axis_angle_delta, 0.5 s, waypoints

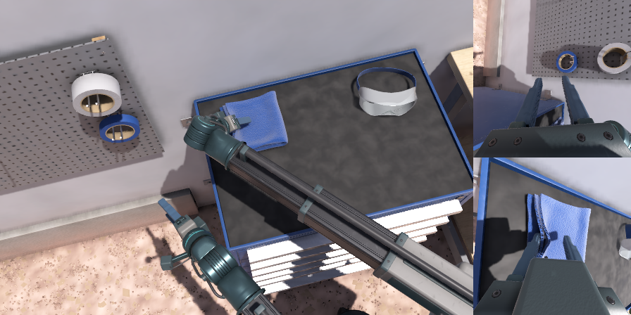R 790 -367 43, -2 -60 -80, -62 -62 48, 42. L 795 -50 120, 84 -25 -48, 43 -23 87, 36. Camera 404 118 1250, 26 -30 -92, -85 -53 -7

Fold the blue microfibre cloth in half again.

right position: 0.6 0.6 1.9; rotation: -0.72 0.69 0.00 9.2
left position: 0.0 0.0 0.0
